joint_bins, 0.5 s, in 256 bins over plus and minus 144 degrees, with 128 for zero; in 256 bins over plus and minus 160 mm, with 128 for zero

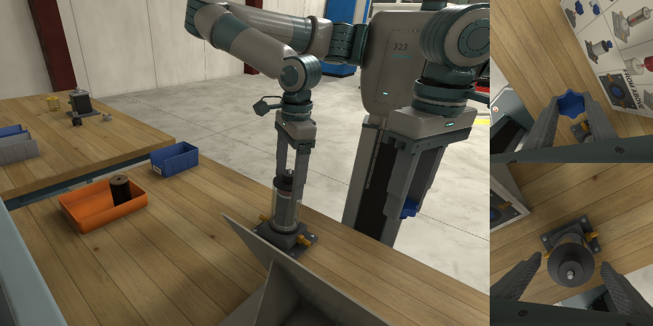R joints 106 47 -116 124 -89 73 125, 501 -236 174, 0 0 -100, -78 -63 0, 102. L joints 107 12 -106 87 -73 79 123, 627 -4 260, 0 0 -100, 79 -62 0, 40. Torso joints 706. Base. Camera 1091 -75 536, -80 -38 -46, -44 90 2

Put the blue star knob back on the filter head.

135 137 128 126 134 134 117 203 128 120 128 128 129 126 141 61 127 128 128 128
